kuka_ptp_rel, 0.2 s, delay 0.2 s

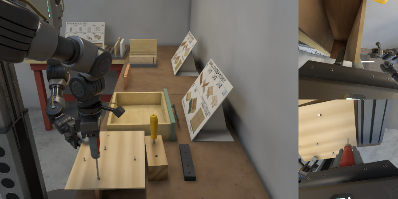R joints 87 56 -118 121 -64 -16 -36, 384 -368 1010, 0 -1 -100, 12 -99 1, 27. L joints -1 -1 -79 63 35 22 -76, 301 -171 888, 68 -74 0, 0 0 100, 22. Torso joints 938. Base. Camera 560 -995 1469, -1 91 -42, 100 2 0

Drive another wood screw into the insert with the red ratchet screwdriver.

R: PTP_REL {A1 -0.95, A2 -0.19, A3 1.52, A4 -0.31, A5 -1.37, A6 0.35, A7 26.00}
R: GRIP(0.0)
L: PTP_REL {A1 -0.04, A2 -0.02, A3 -0.02, A4 -0.05, A5 0.05, A6 0.07, A7 -0.02}
